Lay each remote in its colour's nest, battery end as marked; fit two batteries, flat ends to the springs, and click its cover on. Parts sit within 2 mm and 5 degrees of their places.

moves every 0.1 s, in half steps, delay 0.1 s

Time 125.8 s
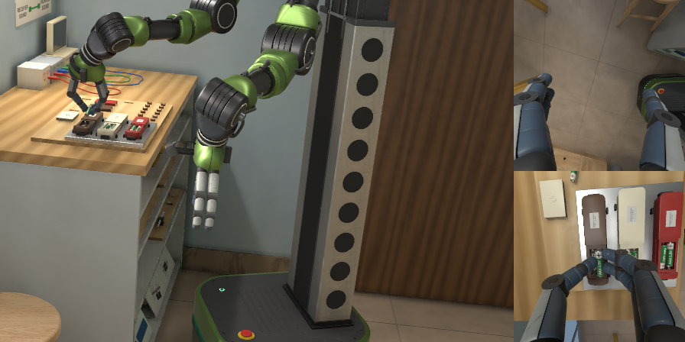C519 R407630726501594535600499498005t500489645i512511646m488511646e479566771 L489639593493599490486508599126t500575645i512426647m488426647e528568660

hold
hold
hold
R502508502500502500500
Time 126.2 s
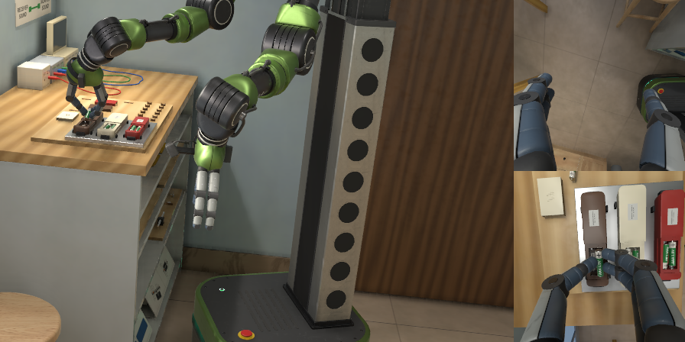C519 R407631725502593536600499498005t500489645i512511646m488511646e479565771 L489639593492599491486508599126t500575645i512426647m488426647e528568660

R502514502502504500500
R502518502
R502514502
hold
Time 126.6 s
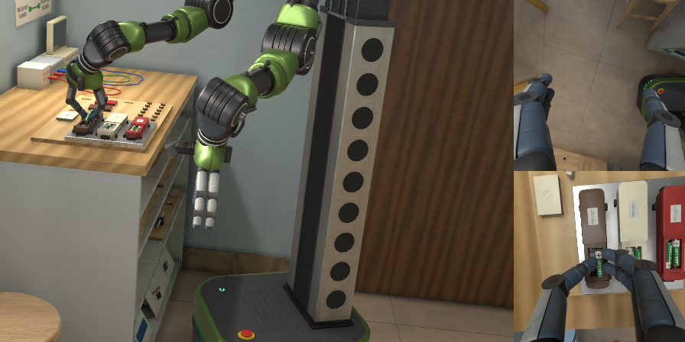C519 R407634725502593537600499497005t500489645i512511646m488511646e478564769 L489639593492599490486508599126t500575645i512426647m488426647e528568660

Rt500506497i500495498m500494498
Rt500502499i500498499m500498499
Rt500499500i500501500m500501500
Rt500498500i500502500m500502500
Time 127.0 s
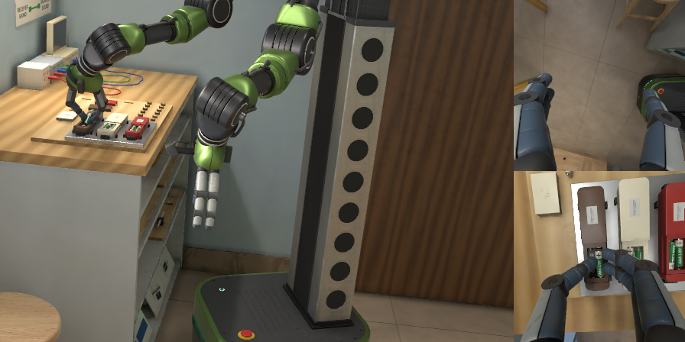C519 R407635725502593537600499497006t500488645i512512647m488511646e478564769 L489639593492599490486508599126t500575645i512426647m488426647e528568660

Rt500497500i500503500m500504500
Rt500497500i500503500
Rt500497500
hold
